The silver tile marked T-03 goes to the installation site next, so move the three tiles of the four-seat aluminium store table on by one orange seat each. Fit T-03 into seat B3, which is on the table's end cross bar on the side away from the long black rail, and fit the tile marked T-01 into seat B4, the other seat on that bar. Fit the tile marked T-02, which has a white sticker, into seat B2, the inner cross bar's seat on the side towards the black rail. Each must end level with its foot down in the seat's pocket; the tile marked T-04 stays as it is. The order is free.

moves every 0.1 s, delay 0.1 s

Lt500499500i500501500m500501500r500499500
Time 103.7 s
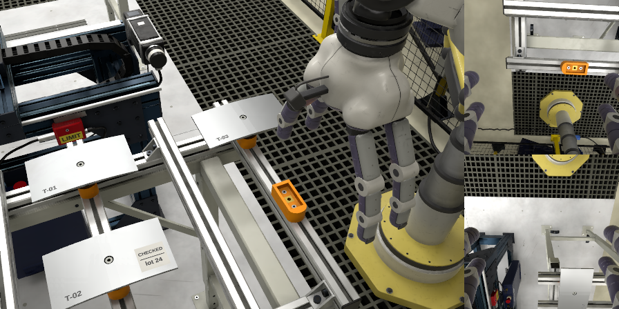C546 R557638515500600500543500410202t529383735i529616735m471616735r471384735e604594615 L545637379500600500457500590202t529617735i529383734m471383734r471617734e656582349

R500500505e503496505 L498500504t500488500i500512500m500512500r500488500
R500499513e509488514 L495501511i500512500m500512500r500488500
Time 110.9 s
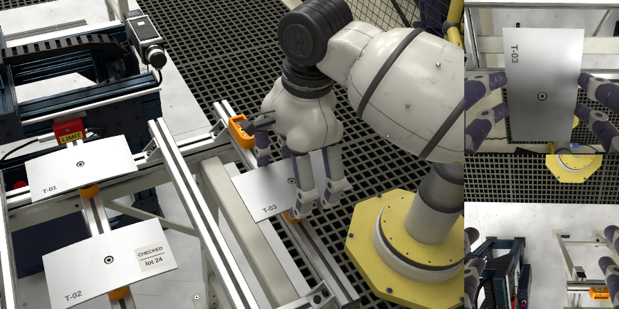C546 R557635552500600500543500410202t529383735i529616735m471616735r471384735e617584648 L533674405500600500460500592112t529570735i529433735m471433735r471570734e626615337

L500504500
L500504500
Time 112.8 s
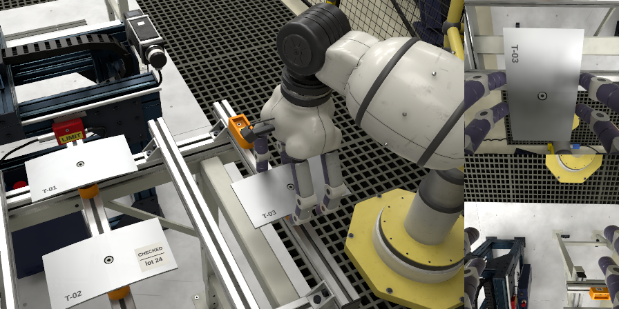C546 R557635552500600500543500410202t529383735i529616735m471616735r471384735e617584648 L533677405500600500460500592121t529575735i529428735m471428735r471574735e627615337

L497468500t500511500i500486500m500486500r500512500
L488462502499500501500t500503500m500495500
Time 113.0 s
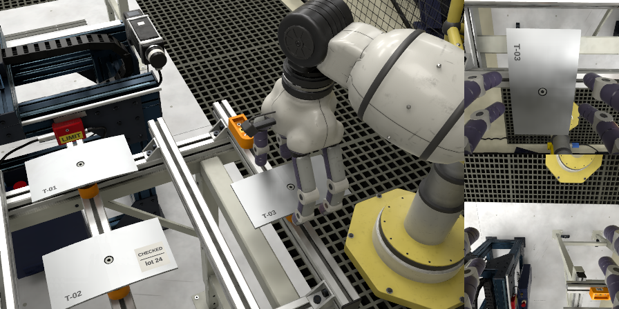C546 R557635552500600500543500410202t529383735i529616735m471616735r471384735e617584648 L533670405500600500460500592147t529587735i529414735m471414735r471586735e627612339

L477463504498500503500e488476520
L463475505497500504500i500500499e482479523
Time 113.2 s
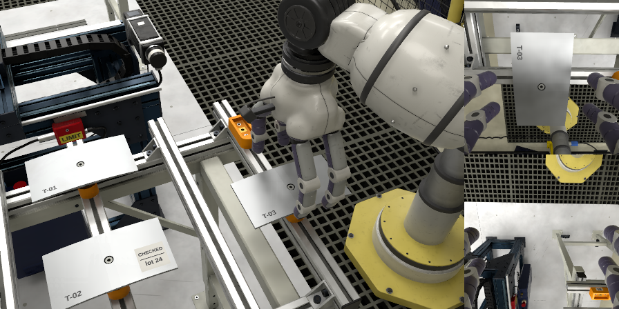C546 R557635552500600500543500410202t529383735i529616735m471616735r471384735e617584648 L529662405499600500460500592150t529588735i529412735m471412735r471588735e624606343

L453490506497499505500e477482525
L448499507497500506500
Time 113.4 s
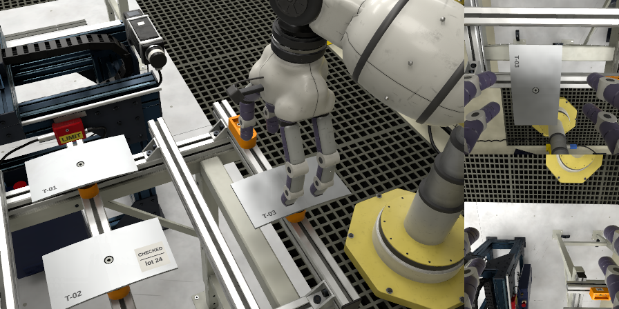C546 R557635552500600500543500410202t529383735i529616735m471616735r471384735e617584648 L521657406496600498460500592150t529588735i529412735m471412735r471588735e619602349

L447501507496500508500
L448501507496500510500
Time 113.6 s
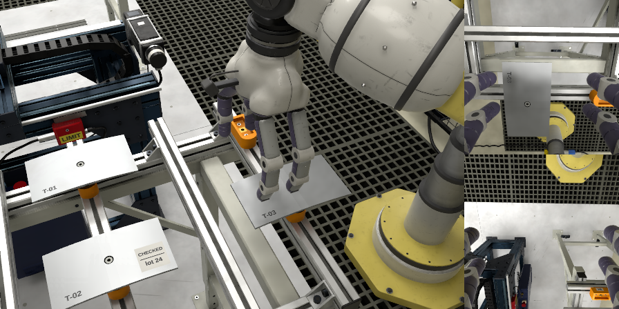C546 R557635552500600500543500410202t529383735i529616735m471616735r471384735e617584648 L509657408493600497460500592150t529588735i529412734m471412735r471588735e613599355

L448501506496500511500e481494519
L449501506496500511500e482497518
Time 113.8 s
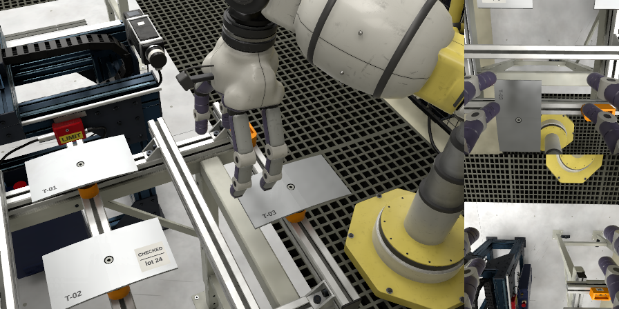C546 R557635552500600500543500410202t529383735i529616735m471616735r471384735e617584648 L497657409488599494460501592150t529588735i529412734m471412735r471588735e608597361

L450501506496500511500e483497518
L449501507496500512500e483497519
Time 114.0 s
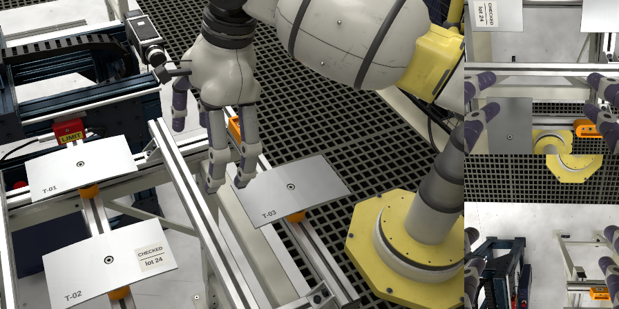C546 R557635552500600500543500410202t529383735i529616735m471616735r471384735e617584648 L486657410482598492460501592150t529588735i529412734m471412735r471588735e603596366

L449501507495500512500e484498519
L448502506495500512500e483500520
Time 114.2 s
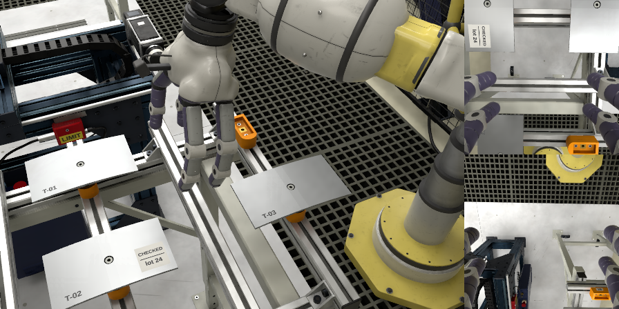C546 R557635552500600500543500410202t529383735i529616735m471616735r471384735e617584648 L475657412476596489460501592150t529588735i529412734m471412735r471588735e598596372

L449501506496500512500e483501519
L449501506496500512500e483502520
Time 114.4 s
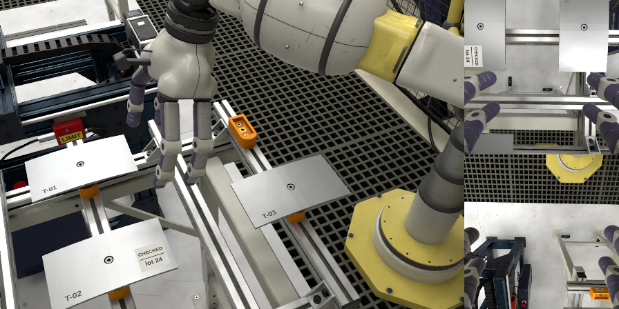C546 R557635552500600500543500410202t529383735i529616735m471616735r471384735e617584648 L463657413470594486460501591150t529588735i529412734m471412735r471588735e593596377

L448501507496500512500e482503521
L449502507495500512500e482504521
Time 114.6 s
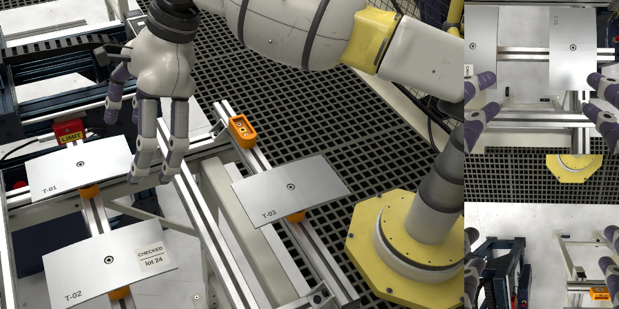C546 R557635552500600500543500410202t529383735i529616735m471616735r471384735e617584648 L452657414464592483459501591150t529588735i529412734m471412735r471588735e588597384

L451502506495501511500e482506521
L455503505496501511500
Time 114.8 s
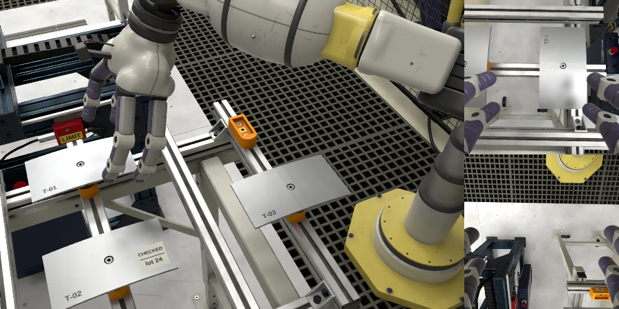C546 R557635552500600500543500410202t529383735i529616735m471616735r471384735e617583648 L440657416458589481459501591150t529588735i529412734m471412735r471588735e583598390

L461504504497500510500
L468504504497500510500e491507509
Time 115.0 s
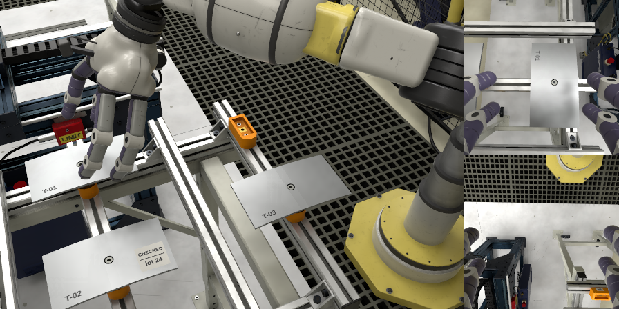C546 R557635552500600500543500410202t529383735i529616735m471616735r471384735e617583648 L429658417452585479459500591150t529588735i529412734m471412735r471588735e579600395

L476504503496500509500e493510501
L483504502497501508500e497507496
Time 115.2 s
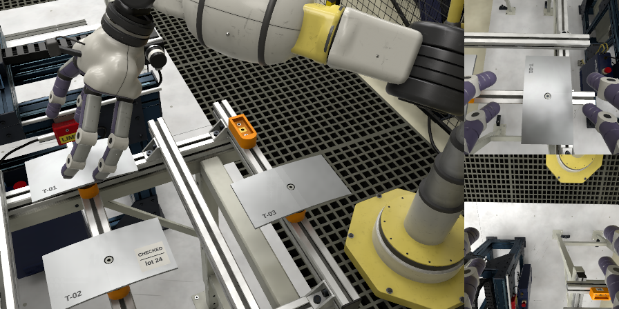C546 R557635552500600500543500410202t529383735i529616735m471616735r471384735e617584648 L424658417449583477459500591150t529588735i529412734m471412735r471588735e577603397

L489504501498501506500e500503495
L495501501e501501495
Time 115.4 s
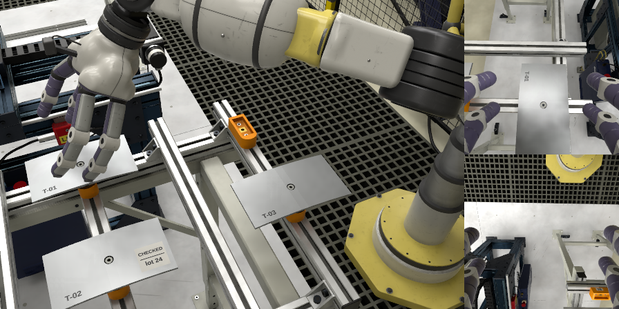C546 R557635552500600500543500410202t529383735i529616735m471616735r471384735e617584648 L421659418446580476459500591150t529588735i529412734m471412735r471588735e576603397

hold
hold
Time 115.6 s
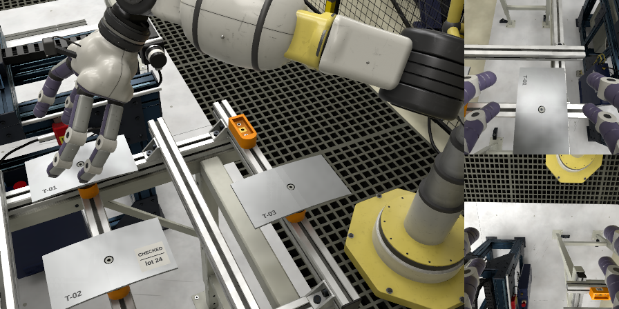C546 R557635552500600500543500410202t529383735i529616735m471616735r471384735e617583648 L420659418444579475459500591150t529588735i529412734m471412735r471588735e576603396

hold
L499501500
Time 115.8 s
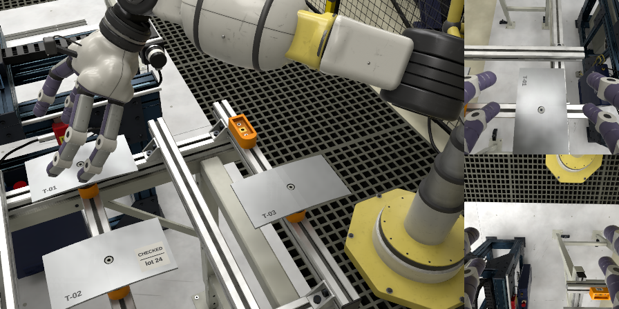C546 R557635552500600500543500410202t529383735i529616735m471616735r471384735e617584648 L420659418444579475460500591150t529588735i529412734m471412735r471588735e576603396

hold
L500503500
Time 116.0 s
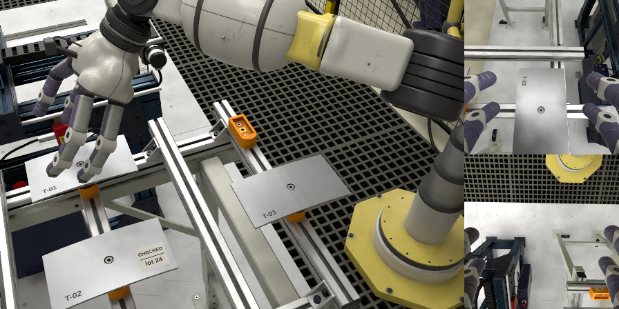C546 R557635552500600500543500410202t529383735i529616735m471616735r471384735e617584648 L420659418444579475460500592150t529588735i529412734m471412735r471588735e576603396

L500508500
L499515499
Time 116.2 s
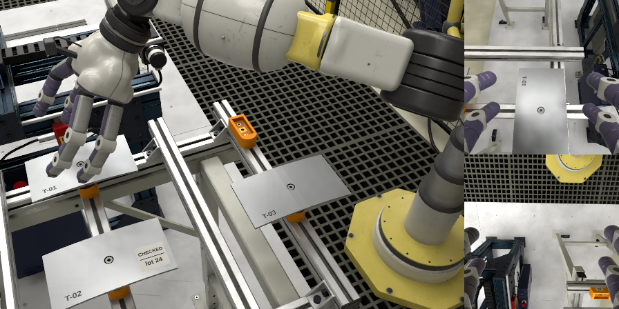C546 R557635552500600500543500410202t529383735i529616735m471616735r471384735e617584648 L420661418444579475460500592150t529588735i529412734m471412735r471588735e576604395

L499521499
L499524500t500495500i500505501m500504500r500496500
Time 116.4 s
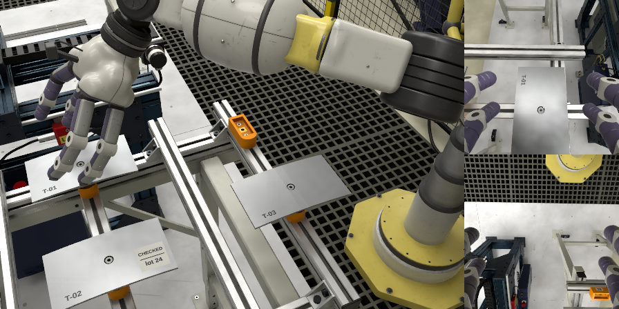C546 R557635552500600500543500410202t529383735i529616735m471616735r471384735e617584648 L420664418444579475460500592150t529588735i529412734m471412735r471588735e576605395

L499523500
L500518499t500489500i500513501m500511500r500489500
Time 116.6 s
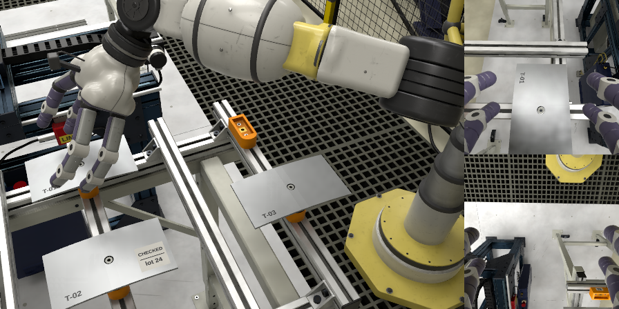C546 R557635552500600500543500410202t529383735i529616735m471616735r471384735e617584648 L419670418444579475460500591143t529584735i529415735m471415735r471585735e576606394

L501512500i500511500m500511500r500488500
L501506500t500493500i500511500m500511500r500488500e499505496
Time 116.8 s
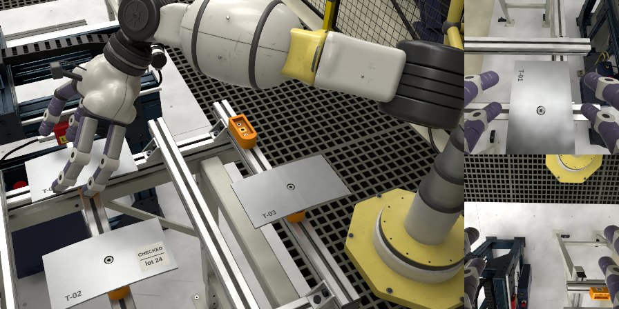C546 R557635552500600500543500410202t529383735i529616735m471616735r471384735e617584648 L419673418444579475460500591129t529578735i529423735m471421735r471578735e576607393

L500502500t500496500i500511500m500511500r500488500
Lt500495500i500511500m500511500r500488500
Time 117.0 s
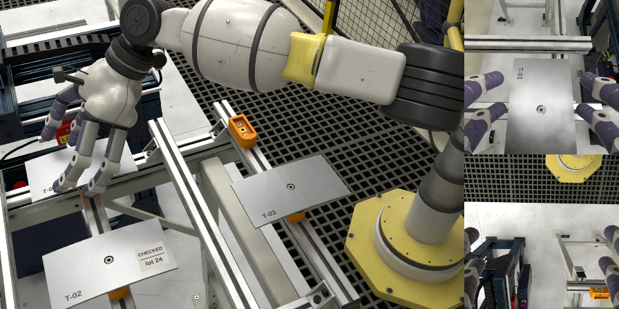C546 R557635552500600500543500410202t529383735i529616735m471616735r471384735e617584648 L420674418444579475460500592121t529575735i529428735m471427735r471572735e575608392

Lt500494500i500511500m500511500r500488500
Lt500492500i500512500m500499500r500501500
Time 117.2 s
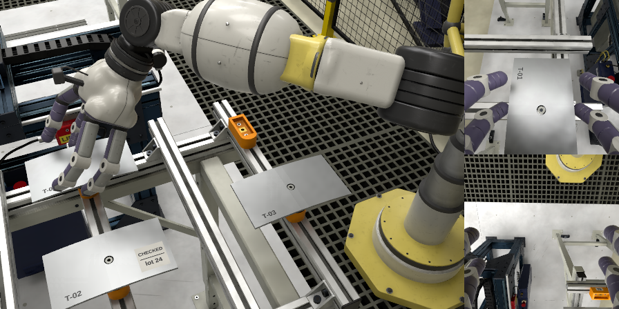C546 R557635552500600500543500410202t529383735i529616735m471616735r471384735e617584648 L419674418444579475460500592113t529573735i529434735m471430735r471570735e575608393

Lt500489500i500512500
Lt500489500i500512500
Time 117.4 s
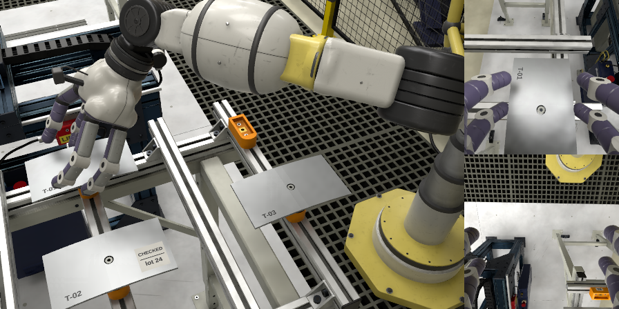C546 R557635552500600500543500410202t529383735i529616735m471616735r471384735e617584648 L419674418444579475460500592101t529568735i529441735m471429735r471570735e575608393

Lt500488500i500512500
Lt500488500i500513500
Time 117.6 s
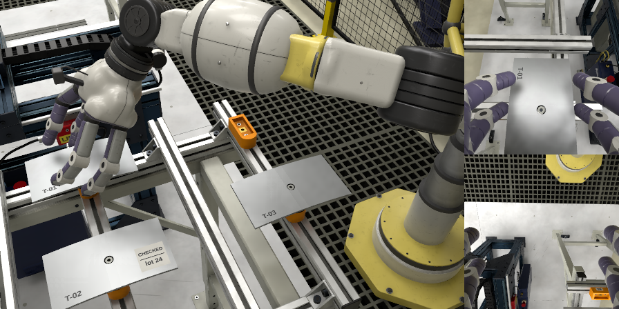C546 R557635552500600500543500410202t529383735i529616735m471616735r471384735e617584648 L419674418444579475460500592087t529560735i529448735m471428735r471571735e575608393

Lt500488500i500513500
Lt500488500i500506500
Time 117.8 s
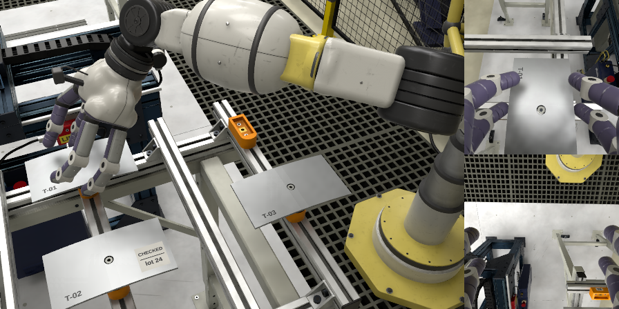C546 R557635552500600500543500410202t529383735i529616735m471616735r471384735e617584648 L419674418444579475460500592067t529550735i529458735m471428735r471571735e575608393

Lt500487500i500506500
Lt500499499i500503499m500502500r500497500
